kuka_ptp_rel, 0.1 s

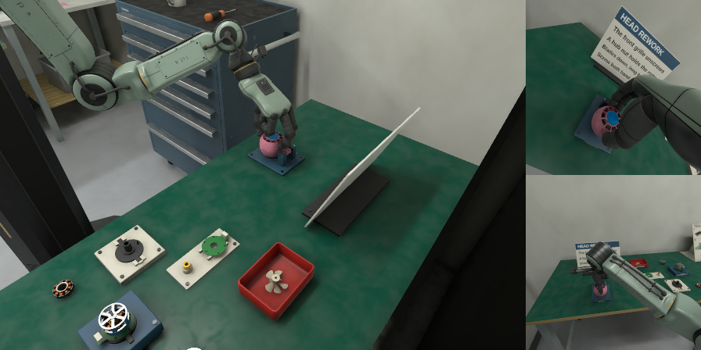R joints -15 15 99 -28 -88 45, 645 69 67, 0 0 -100, 82 -58 0, 57, tips 15 17 148, 32 93 150, 9 93 150, -13 52 68. Torso joints 663. Base. Camera 711 -661 569, -9 75 -66, 99 13 1

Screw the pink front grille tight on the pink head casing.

PTP_REL {A1 0.08, A2 0.07, A3 -0.01, A4 0.21, A5 -0.13, A6 -0.26}
GRIP(58.3)
SET_thumb({thumb_x 0.3, thumb_y -1.1, thumb_z 0.1})
SET_index({index_x 0.2, index_y 1.3, index_z 0.2})
SET_middle({middle_x 0.1, middle_y 1.8, middle_z 0.4})
